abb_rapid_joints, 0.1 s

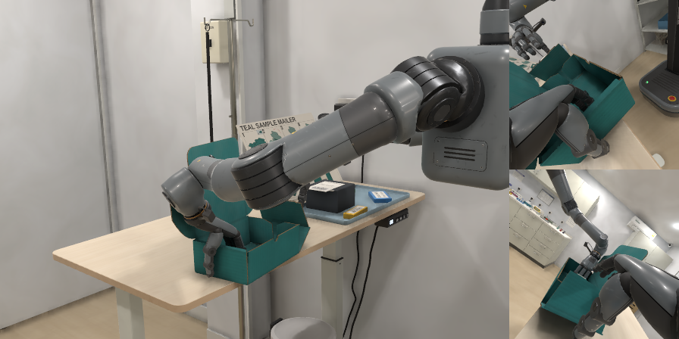R joints 45 38 -42 79 122 -62 -73, 569 -2 1012, -6 55 -84, -5 83 55, 96, tips 17 -13 122, 29 106 123, 6 107 125, -18 107 121. L joints 33 59 -42 87 99 -69 -72, 534 269 904, 0 6 -100, 2 100 5, 63, tips 17 -7 123, 27 -87 125, 6 -86 125, -16 -86 121. Torso joints 766. Base. Camera -393 1074 1392, 70 -69 -21, -71 -71 -3
T_ROB_R: MoveAbsJ [45.1,37.6,-41.7,78.7,122.0,-62.0,-73.4], vmax, fine, tool0;
T_ROB_R: g_MoveTo 96.0;
T_ROB_R: Set_thumb [16.9,-13.1,121.7];
T_ROB_R: Set_index [29.1,106.1,123.4];
T_ROB_R: Set_middle [5.6,107.1,124.5];
T_ROB_R: Set_ring [-18.0,107.2,121.4];
T_ROB_L: MoveAbsJ [33.5,58.7,-42.5,87.0,99.2,-69.5,-72.1], vmax, fine, tool0;
T_ROB_L: g_MoveTo 62.6;
T_ROB_L: Set_thumb [16.8,-7.3,123.4];
T_ROB_L: Set_index [27.2,-86.6,124.9];
T_ROB_L: Set_middle [5.6,-86.2,124.6];
T_ROB_L: Set_ring [-16.1,-86.1,121.0];
Set_torso [765.8];
Set_base [0.0,0.0,0.0];

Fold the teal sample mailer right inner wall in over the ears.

T_ROB_R: MoveAbsJ [47.3,27.3,-39.8,63.1,123.7,-69.0,-84.5], vmax, fine, tool0;
T_ROB_R: Set_thumb [17.4,-13.0,121.7];
T_ROB_R: Set_index [29.1,105.9,123.4];
T_ROB_R: Set_middle [5.6,107.5,124.4];
T_ROB_R: Set_ring [-18.1,107.1,121.4];
T_ROB_L: MoveAbsJ [34.1,57.1,-44.7,84.9,96.7,-69.4,-71.5], vmax, fine, tool0;
T_ROB_L: g_MoveTo 66.8;
T_ROB_L: Set_thumb [16.9,-7.2,123.4];
T_ROB_L: Set_index [27.2,-85.8,124.4];
T_ROB_L: Set_middle [5.6,-93.0,128.2];
T_ROB_L: Set_ring [-16.5,-86.2,121.1];
